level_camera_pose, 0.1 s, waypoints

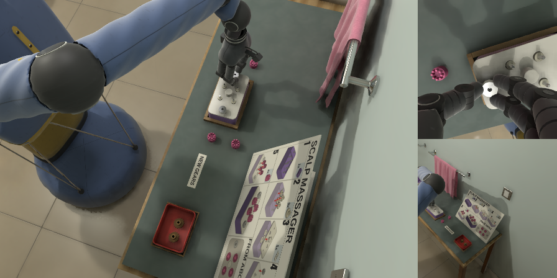R 27 1025 637, 1 100 0, -64 0 -77, 10, tips 0 -17 177, 15 17 178, -15 15 178. Camera 1114, -5 93 37, 100 5 0
R507756409501600500436500423010t500500500i500500500m500500500

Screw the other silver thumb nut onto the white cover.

R507756409500600500400500498000t500508497i500494498m500494498
